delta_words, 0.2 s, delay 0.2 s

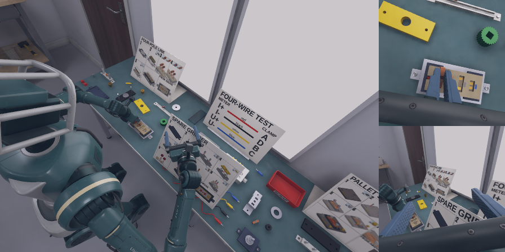R 20 625 412, -18 7 98, 97 -18 19, 110. L -240 895 667, 33 88 34, 73 -1 -68, 9. Base. Camera 953, 7 81 58, 100 -9 0

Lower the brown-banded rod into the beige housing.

L left 6 down 4 near 1 tipaway 0 close 9 B500500500
